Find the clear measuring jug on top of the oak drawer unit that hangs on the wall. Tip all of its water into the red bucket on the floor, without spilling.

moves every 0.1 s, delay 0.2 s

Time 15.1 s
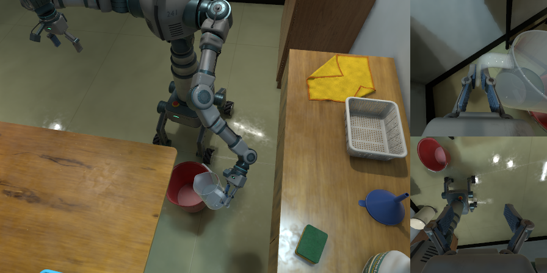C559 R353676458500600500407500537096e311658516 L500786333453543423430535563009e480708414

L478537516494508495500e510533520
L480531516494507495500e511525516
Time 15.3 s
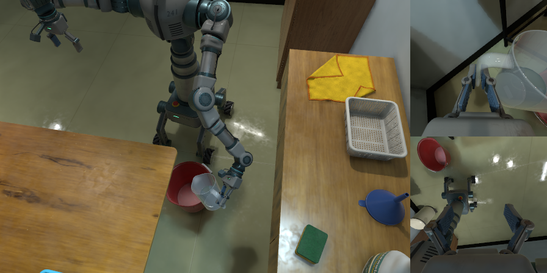C559 R353676458500600500407500537096e311658516 L495795335450542424436542565009e481715418

L483524513495506495500e511519512
L484518510496506496500e511515510
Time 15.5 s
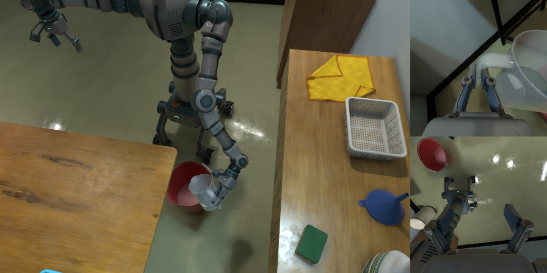C559 R352676458500600500407500537096e311658516 L490803338448540425442548566009e483723423

L488513508497504498500e510511507
L492507506498503499500e508507505
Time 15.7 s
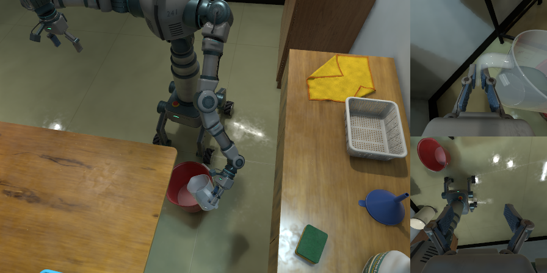C559 R353676458500600500407500537096e311658516 L486809341446539425447553566009e484727426

L496502504e504503503
Le503501501
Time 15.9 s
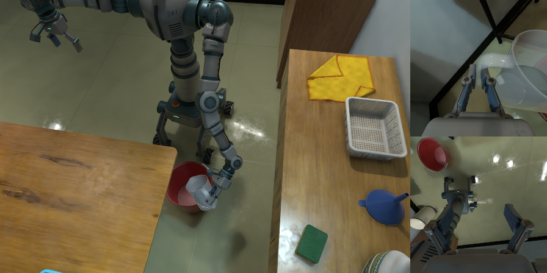C559 R352677458500600500407500537096e311658516 L483812342445538425449556566009e486730428

hold
hold
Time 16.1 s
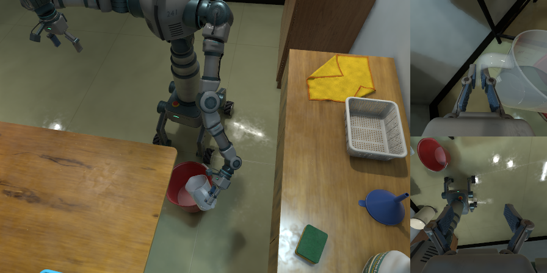C559 R352676458500600500407500537096e311658516 L483813343445538426450556566009e487731428

L501497501501500500500
hold
L499495501499500499500
